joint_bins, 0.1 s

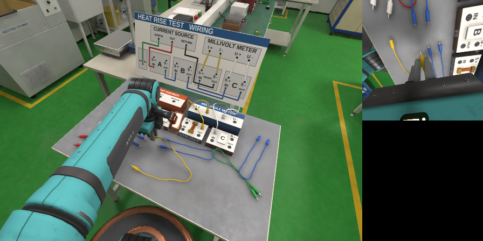R joints -4 -21 123 -2 78 101, 435 16 916, 0 -3 -100, 99 -13 0, 11. Camera 67 -167 1484, 64 13 -76, 21 -98 2

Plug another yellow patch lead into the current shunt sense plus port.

124 131 125 112 130 126 0
